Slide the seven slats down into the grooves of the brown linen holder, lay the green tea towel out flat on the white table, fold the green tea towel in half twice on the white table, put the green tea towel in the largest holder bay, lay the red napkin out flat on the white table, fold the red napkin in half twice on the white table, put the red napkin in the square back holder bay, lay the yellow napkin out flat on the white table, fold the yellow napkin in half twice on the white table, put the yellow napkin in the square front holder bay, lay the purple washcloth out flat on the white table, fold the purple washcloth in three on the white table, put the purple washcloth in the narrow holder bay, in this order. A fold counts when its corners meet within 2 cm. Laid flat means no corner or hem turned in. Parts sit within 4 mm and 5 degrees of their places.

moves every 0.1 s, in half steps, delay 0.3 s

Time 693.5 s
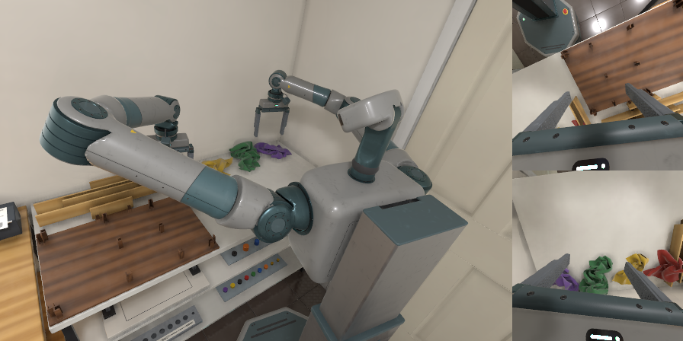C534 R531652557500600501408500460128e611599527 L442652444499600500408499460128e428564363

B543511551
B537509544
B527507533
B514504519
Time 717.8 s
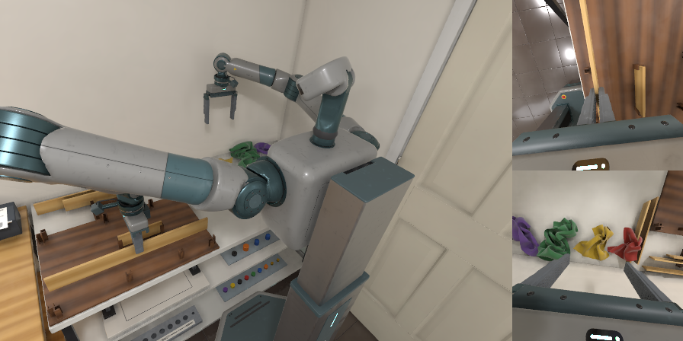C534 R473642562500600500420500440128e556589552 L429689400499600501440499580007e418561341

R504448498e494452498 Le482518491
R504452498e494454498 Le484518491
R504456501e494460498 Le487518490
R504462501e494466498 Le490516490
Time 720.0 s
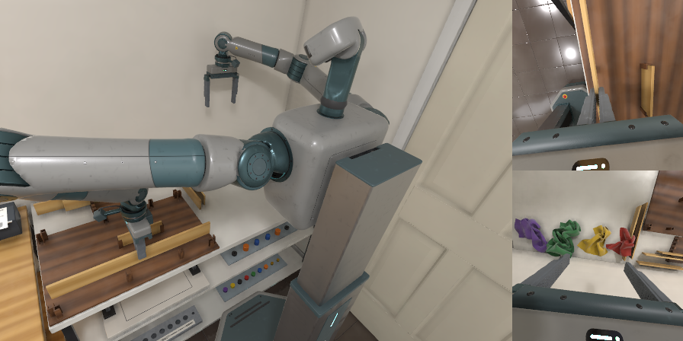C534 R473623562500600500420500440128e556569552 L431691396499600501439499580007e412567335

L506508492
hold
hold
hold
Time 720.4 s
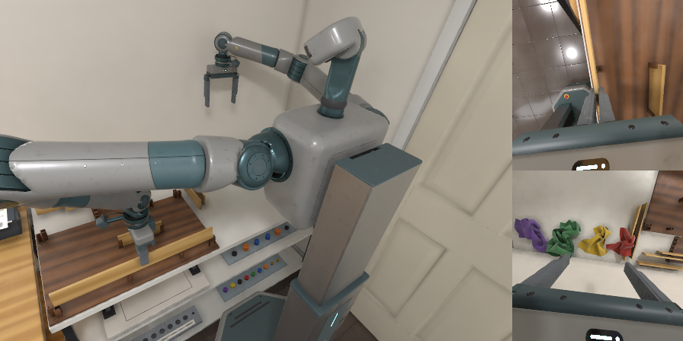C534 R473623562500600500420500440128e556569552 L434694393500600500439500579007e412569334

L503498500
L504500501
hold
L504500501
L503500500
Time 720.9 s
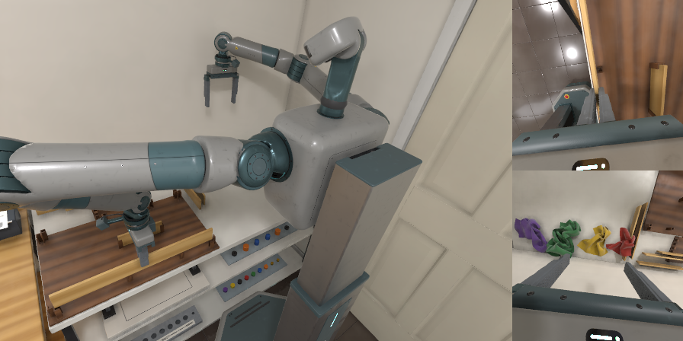C534 R473623562500600500420500440128e556569552 L434695392500600500439500579007e412570334

hold
hold
hold
hold
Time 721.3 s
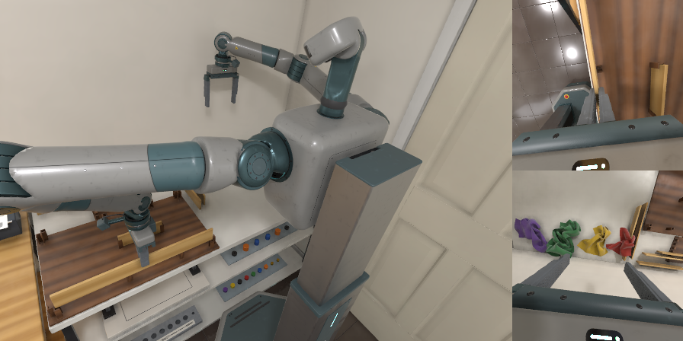C534 R473623562500600500420500440128e556569552 L435696393500600500439500579007e412571333

L502498497
L502500497500502500500
L502504497
L502506497
L503506500
L503506500
L503506500
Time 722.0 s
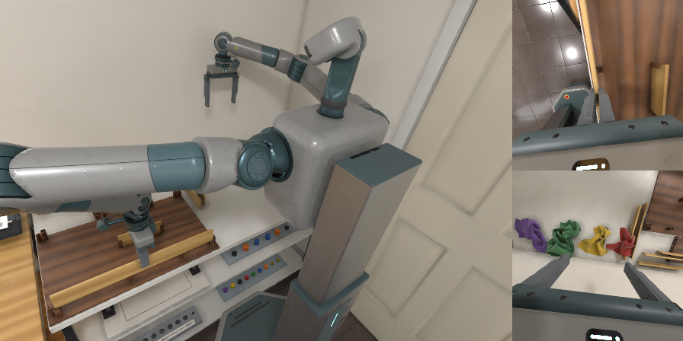C534 R473623562500600500420500440128e556569552 L435696393500600500440500580007e412572333

L503504500
hold
L501498498
hold
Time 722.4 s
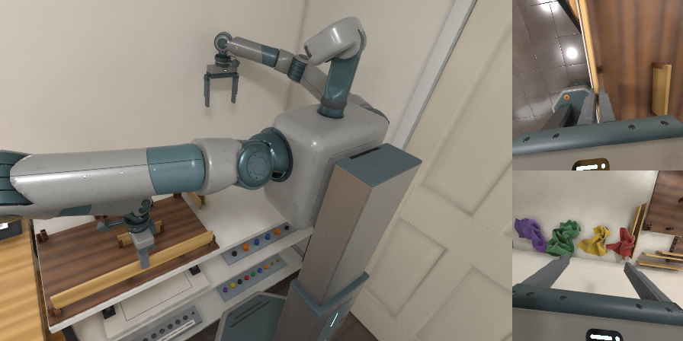C534 R473623562500600500420500440128e556569552 L435698393500600500440500580007e412575332

hold
L503506500
L503514500
L503520500
L503522500
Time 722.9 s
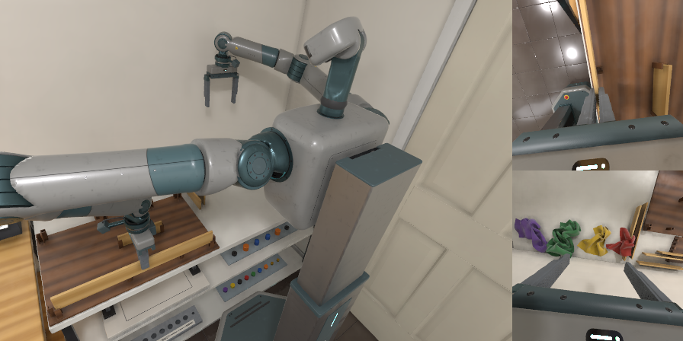C534 R473623562500600500420500440128e556569552 L434698392500600500440500580007e413575332

L503522500
L503522500
L503518500
L501512498
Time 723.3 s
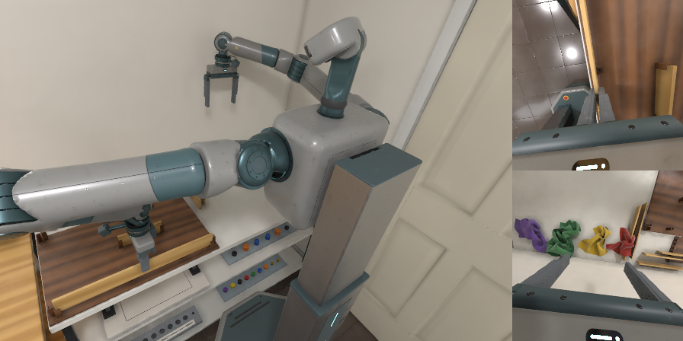C534 R473623562500600500420500440128e556569552 L434702393500600500440500580007e413581329

L503508500
L503506500
hold
hold
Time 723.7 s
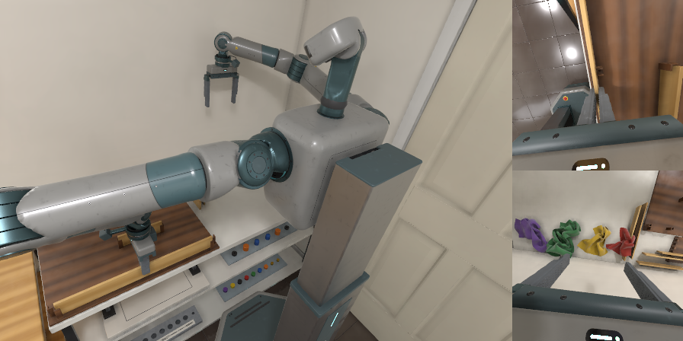C534 R473623562500600500420500440128e556569552 L434706393500600500440500580007e415588327

hold
L501500498500500500509
hold
L501500498500500500514
L501500498500500500510
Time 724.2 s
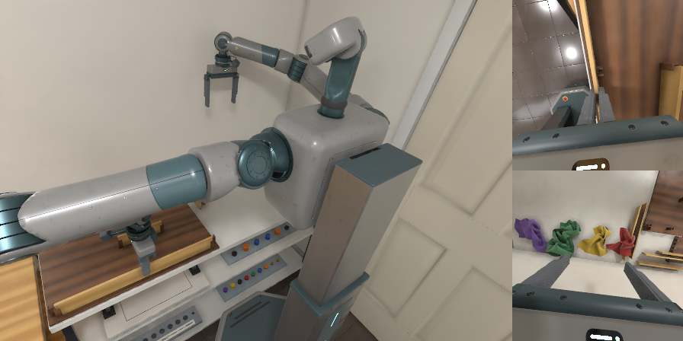C534 R473623562500600500420500440128e556569552 L435706393500600500440500580007e416590326

hold
hold
L503496500499500502506
L503488500
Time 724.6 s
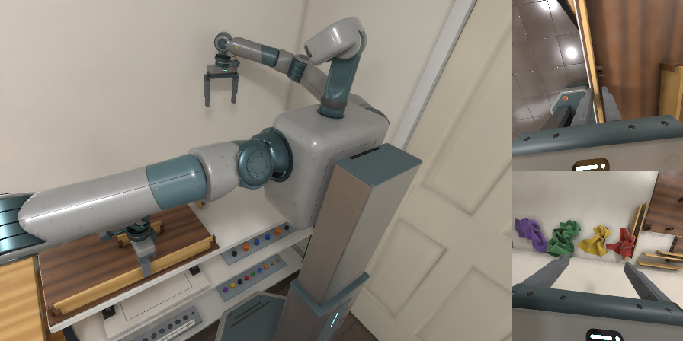C534 R473623562500600500420500440128e556569552 L434707393500600500440500580018e416590326

L502478501
L500460500
L502448501
L500444500
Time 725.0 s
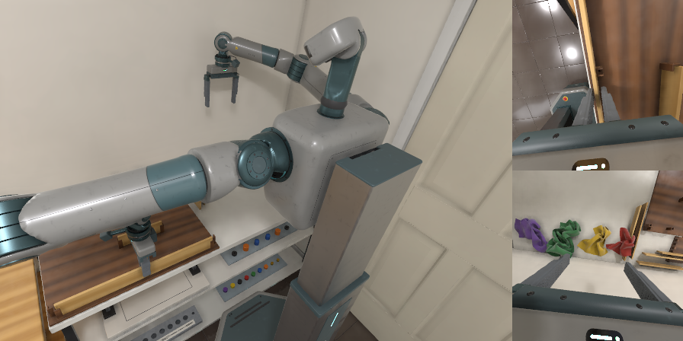C534 R473623562500600500420500440128e556569552 L434706393500600500440500580018e416591325

L500450503
L502466501
L503482500
hold
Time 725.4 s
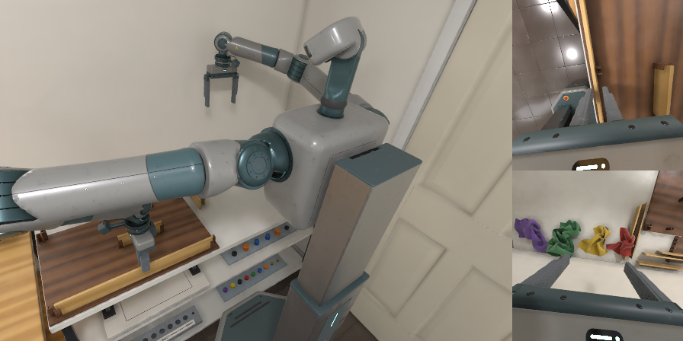C534 R473623562500600500420500440128e556569552 L434700393499600499440500580024e413579331

hold
hold
hold
hold
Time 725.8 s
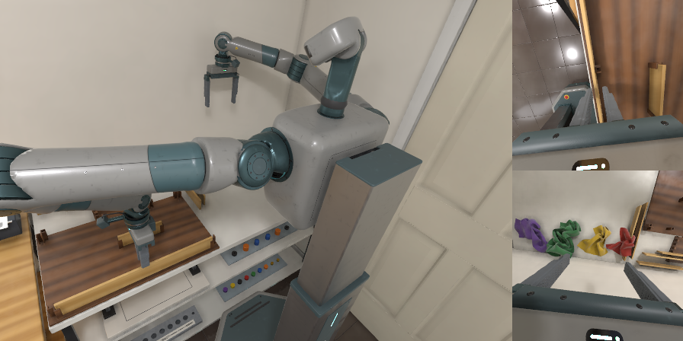C534 R473623562500600500420500440128e556569552 L434695393499600500440500580024e412572333

Le507512485
Le512522474
Le513532467
Le518538461
Le519540462
L503498500500500500500e512532471
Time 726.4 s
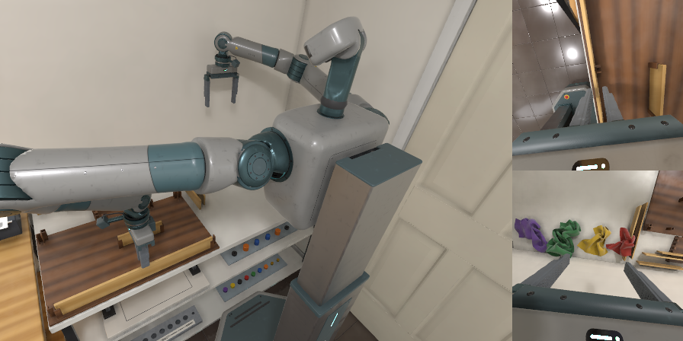C534 R473623562500600500420500440128e556569552 L434695393500600500440500580024e412572333

L503498500e515536471
Le513534473
hold
Le506520489
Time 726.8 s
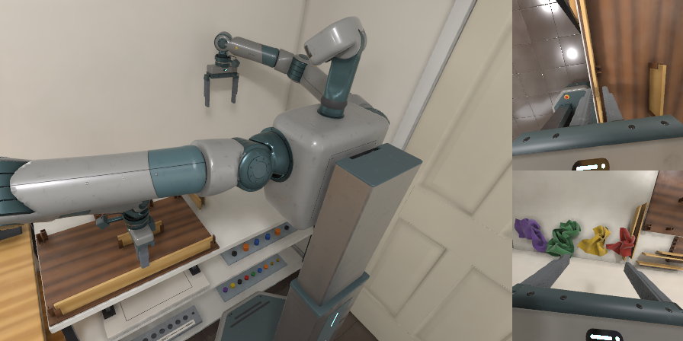C534 R473623562500600500420500440128e556569552 L434695393500600500440500580024e414576329

Le506520489
hold
Le506520489
hold
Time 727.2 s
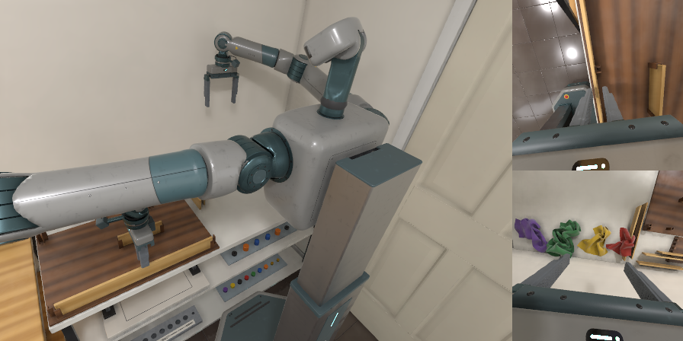C534 R473623562500600500420500440128e556569552 L434695393500600500440500580024e416580325

hold
Le502514494
hold
Le503516492
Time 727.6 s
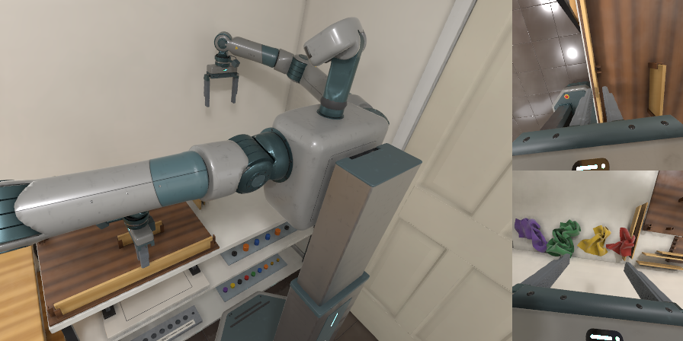C534 R473623562500600500420500440128e556569552 L434695393500600500440500580024e417582323

hold
hold
Re496502499 Le504510495
hold
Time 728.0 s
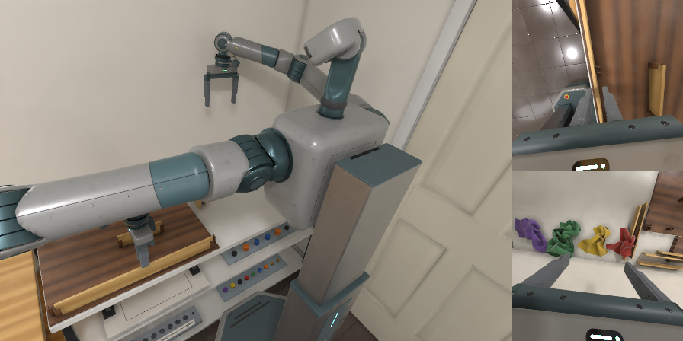C534 R473623562500600500420500440128e556569552 L434695393500600500440500580024e418583322

hold
Le502512494
Le503512492
Le503512492
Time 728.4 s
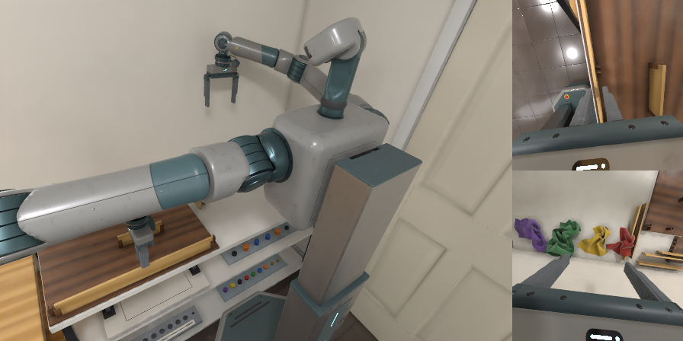C534 R473623562500600500420500440128e556570552 L434695393500600500440500580024e419584321

Le503512492
Re494500498 Le506518492
hold
hold
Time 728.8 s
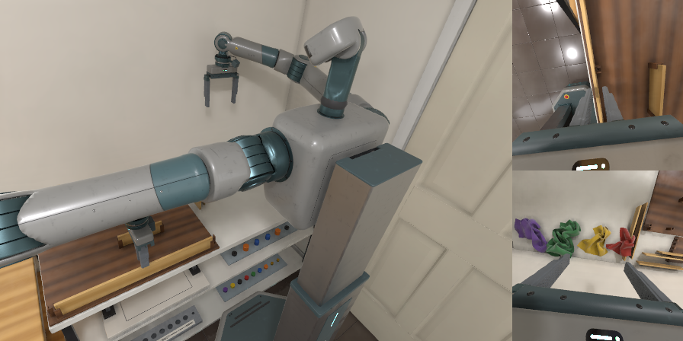C534 R473623562500600500420500440128e556570552 L434695393500600500440500580024e419585321

hold
Le505512494
Le505512494
Le505512494
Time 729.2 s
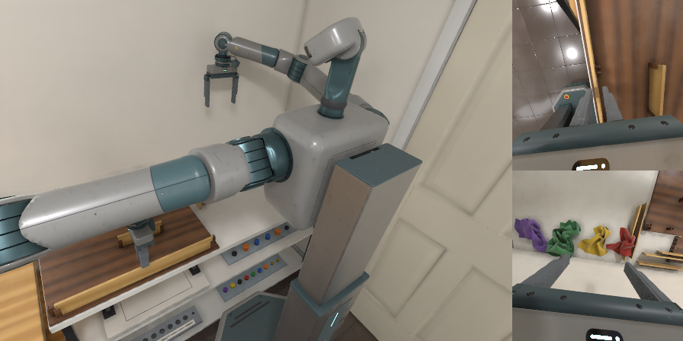C534 R473623562500600500420500440128e556570552 L434695393500600500440500580024e420587320

Le504510495
Le504510495
Le504510495
Le504510495
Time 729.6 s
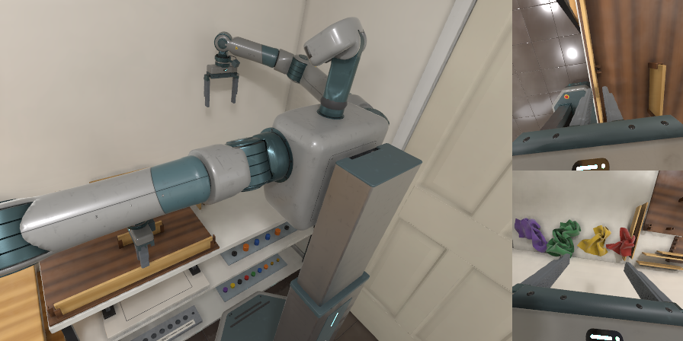C534 R473623562500600500420500440128e556569552 L434695393500600500440500580024e420587320

Le504510495
Le504510495
Le504510495
Le504510495
Le504510495
Le504510495
Le504510495
Le504510495
Le504510495
Le504510495
Le504510495
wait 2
L493498512
L482496527500500500503
L463496552
L446496574502500501497
L434494590
L428494598
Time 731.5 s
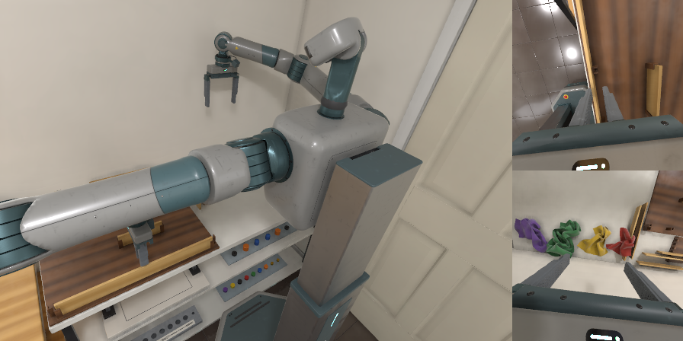C534 R473623562500600500420500440128e556570552 L432695396500600500440500580027e419588321

L425494601
L424494603
L424492603
L424492603499500502497e463524598
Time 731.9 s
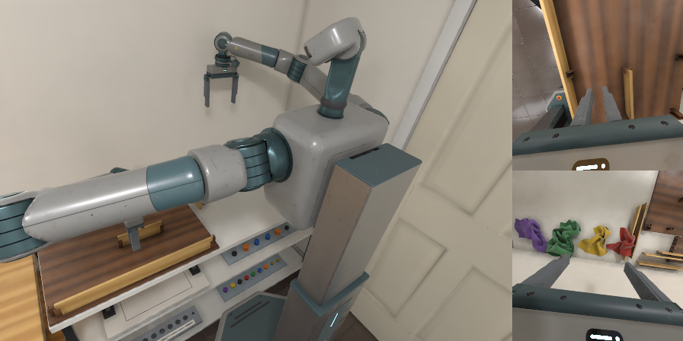C534 R473623562500600500420500440128e556570552 L420695410500600500440500580022e413593331

L424492603500500503507
L423492605500500503508
L423492605
L423492605
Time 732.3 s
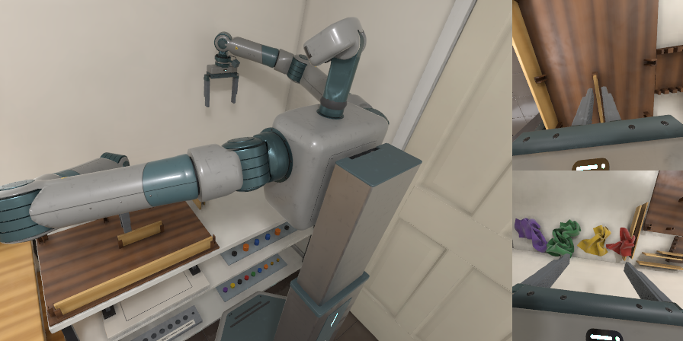C534 R473623562500600500420500440128e556569552 L407694428500600500440500580019e406599345

L423492605
L423492605
L423494605e491512614
L424492603502500501497e495510619
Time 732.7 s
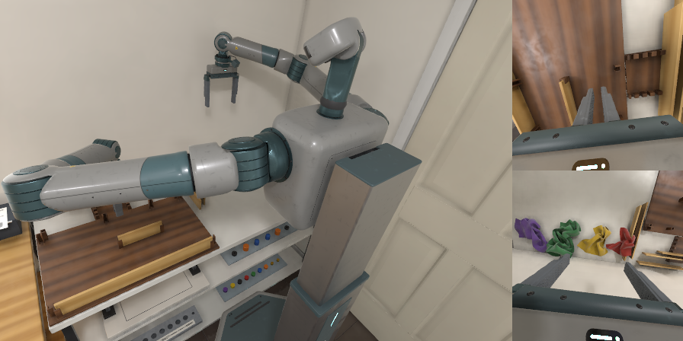C534 R473623562500600500420500440128e556569552 L393693445500600500440500580017e402602361

L424492603500500503507e501508624
L428494598
L435502589
L446510574
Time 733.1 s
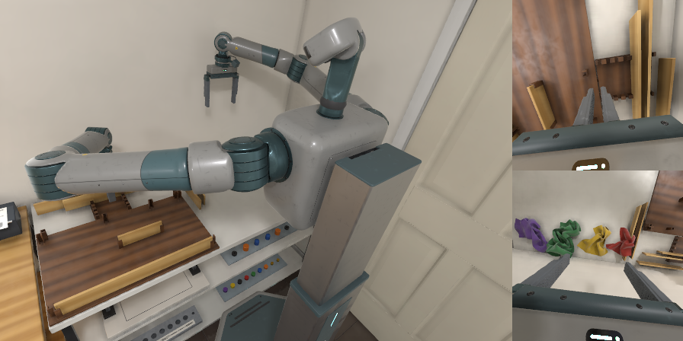C534 R473623562500600500420500440128e557569552 L379693463501600500440500580014e400604380

L456518557
L467522543
L478522529
L487516517
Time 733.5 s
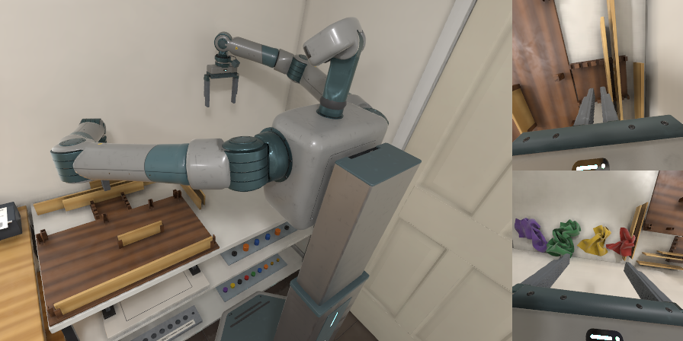C534 R473623562500600500420500440128e557569552 L368693477500600500440501580014e401606399

L493508510
L499502504502500501500
hold
hold
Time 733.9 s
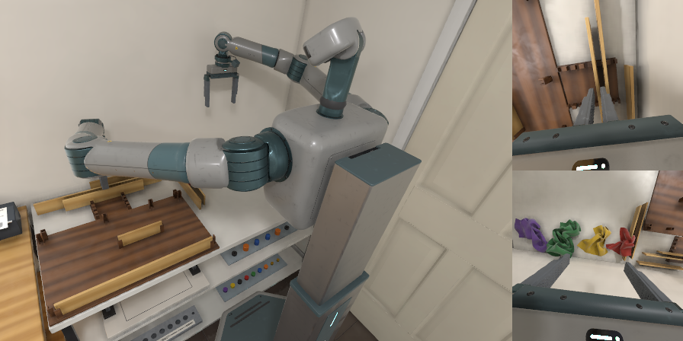C534 R473623562500600500420500440128e557569552 L364697482500600500440500580014e403609409

hold
L502502497
L504508495
L505516496
L505520496
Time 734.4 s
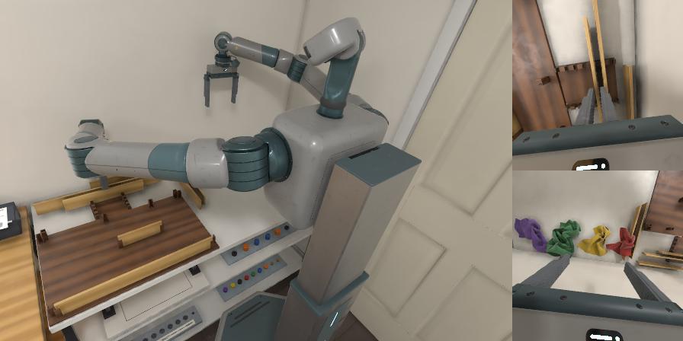C534 R473623562500600500420500440128e557569552 L364698483500600500440500580014e404609409

L504522498
L504524498
L504526498
L504524498
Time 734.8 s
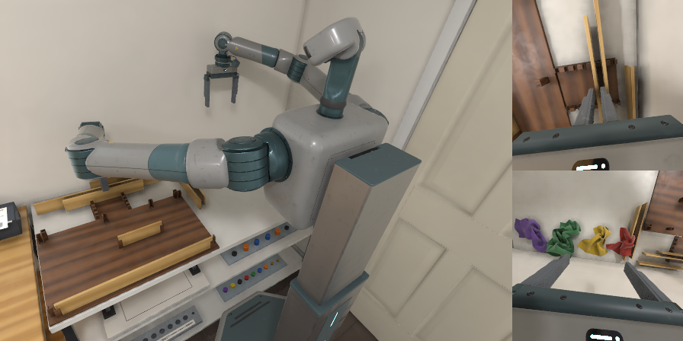C534 R473623562500600500420500440128e557569552 L364700483500600500440500580014e404611409

L503516500
hold
hold
hold
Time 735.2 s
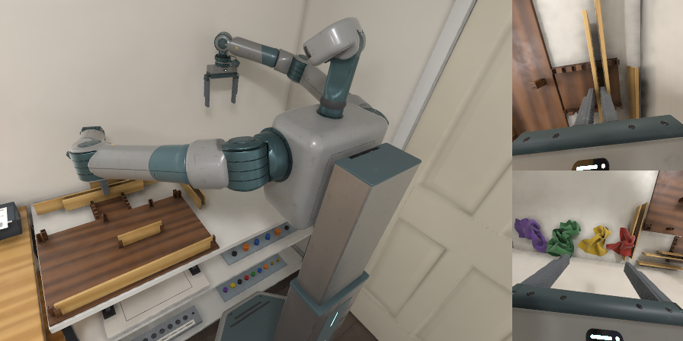C534 R473623562500600500420500440128e557569552 L364705482500600500440500580014e405613410

hold
L504496498500500500486
hold
hold
hold
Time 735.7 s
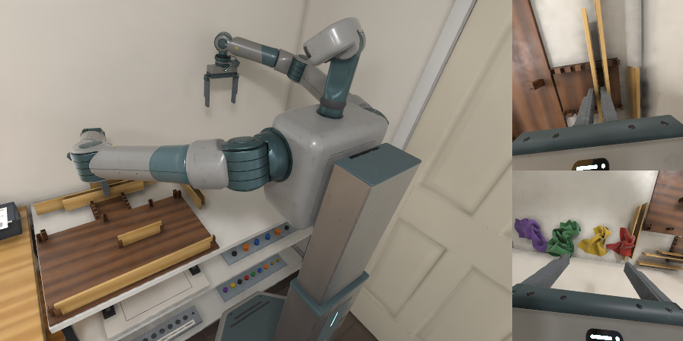C534 R473623562500600500420500440128e557569552 L364706482500600500440499580014e405614411

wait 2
L503488500
L503478500
L503462500e496478502
L504446498
L504434498
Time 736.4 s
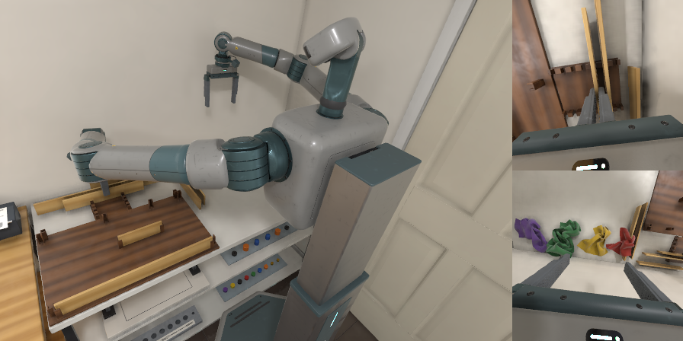C534 R473623562500600500420500440128e557569552 L364706482500600500440500580007e405614411

L505430496
L504432491500496500500
L506438479500492500500
L507452455500484500500
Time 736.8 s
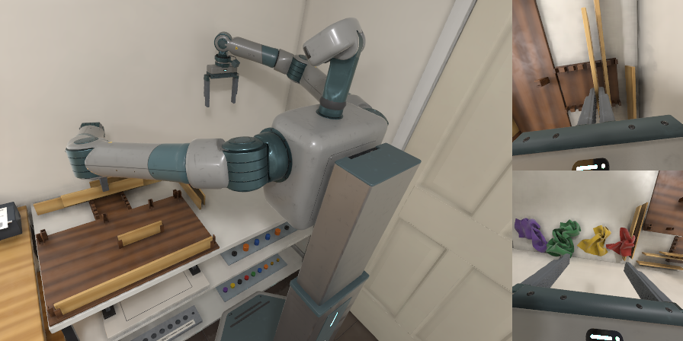C534 R473623562500600500420500440128e557569552 L364699482499600500440499580007e403609408

L511468430500476500500
L512484409500466500500
L512490396498462499500
L514494390498458499500e494488402
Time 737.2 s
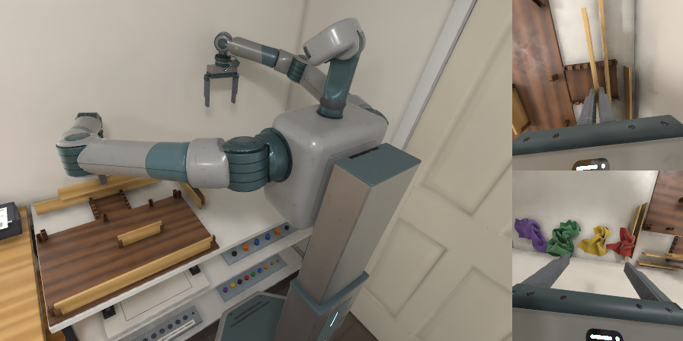C534 R473623562500600500420500440128e557569552 L365689479499600500436499577007e401605403

L514494390500458497500e498486400
L513496391501458498500e501486403
L510496394501458498500
L505496401498458499500
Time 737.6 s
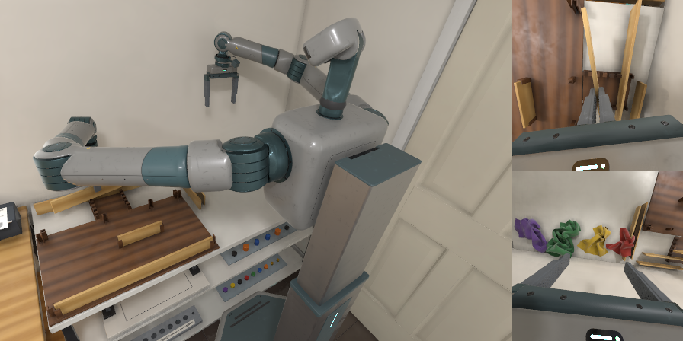C534 R473623562500600500420500440128e557569552 L366687466499600500424499565007e399603385

L500496407498458499500
L497498415498458499500
L494498420500458500500
L491498423500458500500
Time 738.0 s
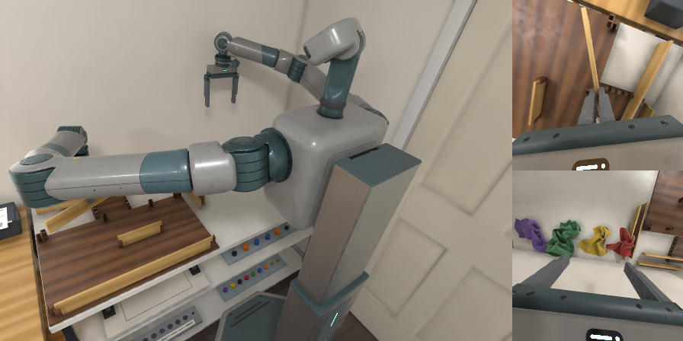C534 R473623562500600500420500440128e557569552 L367687445499600500409499541007e400600368

L489498422500458500500
L489498422500458500500
L489498422500458500500
L491498423500458500500
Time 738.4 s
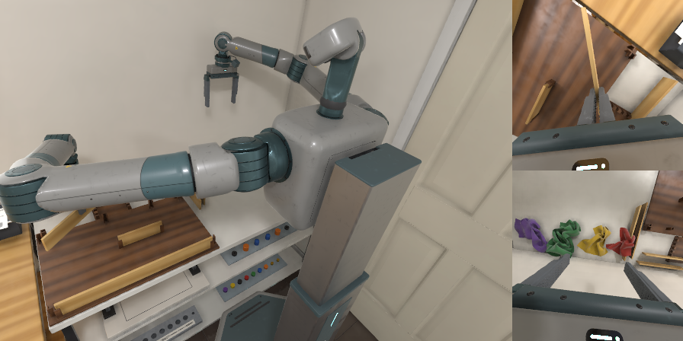C534 R473623562500600500420500440128e557570552 L366687432499600500402499517007e403599356

L491498423500458500500
L491498423500458500500
L491498423500460500500
L491498423500460500500
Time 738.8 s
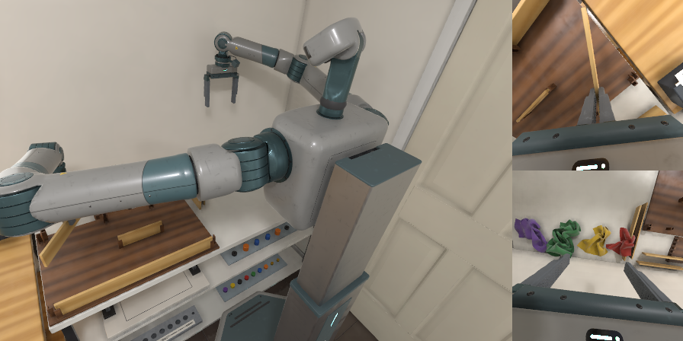C534 R473623562500600500420500440128e557570552 L364687418499600500400499493007e406597346

L491496423498458499500
L489496422497458500500
L491498423499458502500
L492502431499464502500
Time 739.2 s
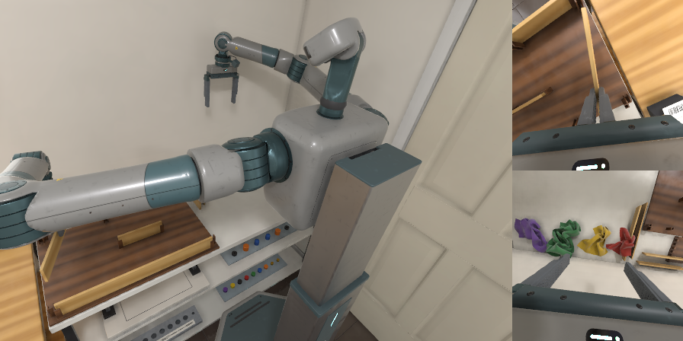C534 R473623562500600500420500440128e557570552 L362688406500600500405500469007e409594338

L494504442500470500500
L496510462500480500500
L495516476
L496520489
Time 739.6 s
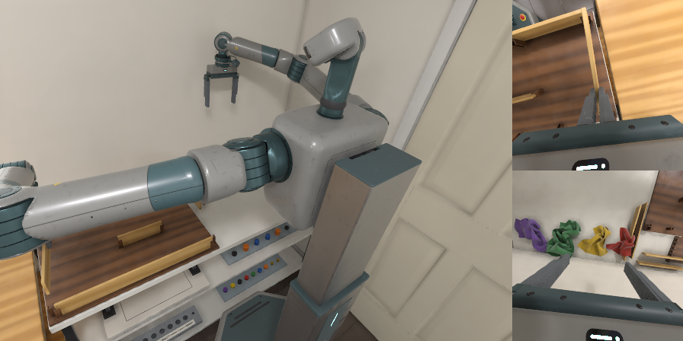C534 R473623562500600500420500440128e557570552 L360688393499600499415499447007e413591331

L498520496
L500516497
L501510498
hold
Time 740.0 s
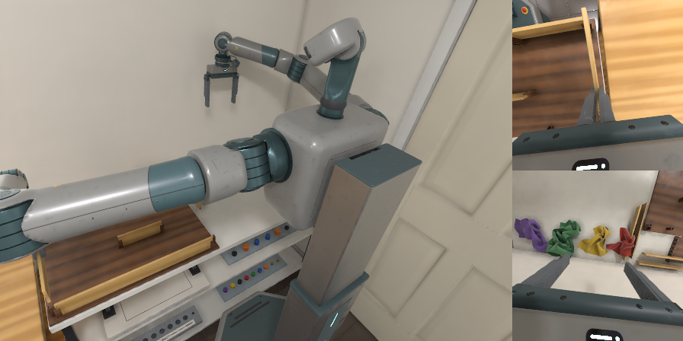C534 R473623562500600500420500440128e556570552 L359691387500600499420499440007e414591329

hold
hold
L501500498
L501502498500498500500
